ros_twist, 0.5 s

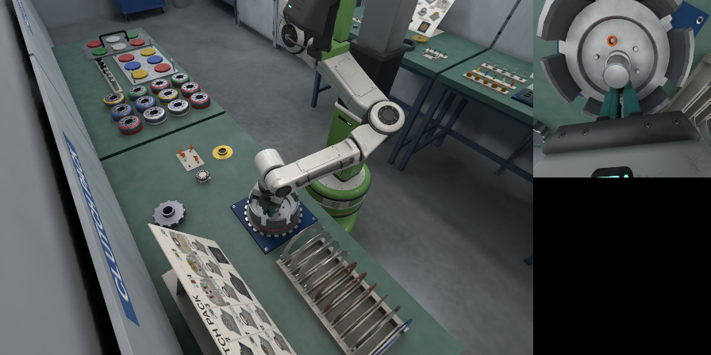R 617 237 932, 0 0 -100, -50 87 0, 11. Base. Camera 943 669 1721, -39 -53 -75, -81 58 1

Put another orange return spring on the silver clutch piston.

twist: {linear: {x: 0.000, y: 0.001, z: -0.015}, angular: {x: 0.00, y: 0.00, z: 0.00}}
gripper: {position: 0.000}
cmd_vel: {linear: {x: 0.000, y: 0.000}, angular: {z: 0.000}}
